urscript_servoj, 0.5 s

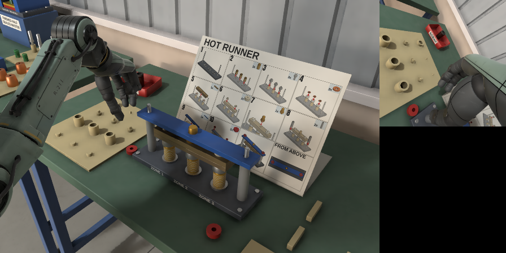R joints -59 -3 122 -5 -82 -15, 326 382 142, 21 -11 -97, 36 93 -3, 52, tips 20 21 148, 30 92 150, 8 92 150, -13 49 79. Torso joints 752. Base. Camera 341 -407 597, 16 81 -56, 98 -20 -1
servoj([-1.0309, -0.0480, 2.1334, -0.0865, -1.4385, -0.2677])
rq_move(140)
set_thumb([0.020, 0.021, 0.148])
set_index([0.030, 0.092, 0.150])
set_middle([0.008, 0.092, 0.150])
set_ring([-0.013, 0.049, 0.079])
set_torso([0.752])
set_base([0.000, 0.000, 0.0000])

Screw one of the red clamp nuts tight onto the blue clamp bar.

servoj([-1.2224, -0.0969, 1.9713, -0.4875, -1.3221, 0.1974])
rq_move(139)
set_ring([-0.013, 0.049, 0.080])
set_base([0.000, 0.000, -0.0001])
